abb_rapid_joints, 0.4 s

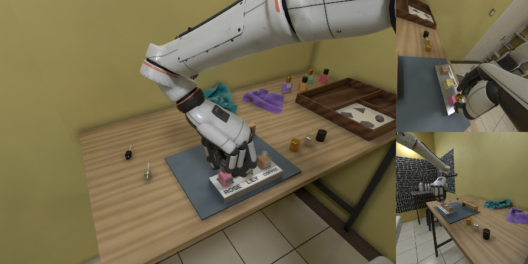R joints -23 21 96 -55 121 119, 485 107 92, 0 0 -100, -70 -71 0, 32, tips 21 40 177, 33 93 178, 9 94 178, -14 57 94, -30 55 85. Torso joints 417. Camera 112 348 513, 75 -33 -58, -42 -91 -3
MoveAbsJ [-23.3,20.9,95.9,-54.7,120.9,118.9], vmax, fine, tool0;
g_MoveTo 31.5;
Set_thumb [20.8,40.3,176.8];
Set_index [33.4,92.6,178.1];
Set_middle [9.3,93.6,178.4];
Set_ring [-13.6,57.3,93.7];
Set_little [-30.1,55.3,84.7];
Set_torso [416.5];

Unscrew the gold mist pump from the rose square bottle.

MoveAbsJ [-23.2,21.1,95.5,-55.0,121.5,118.3], vmax, fine, tool0;
g_MoveTo 21.2;
Set_thumb [20.8,45.3,176.8];
Set_index [33.4,87.6,178.1];
Set_middle [9.3,87.6,178.4];
Set_little [-30.5,55.6,84.7];
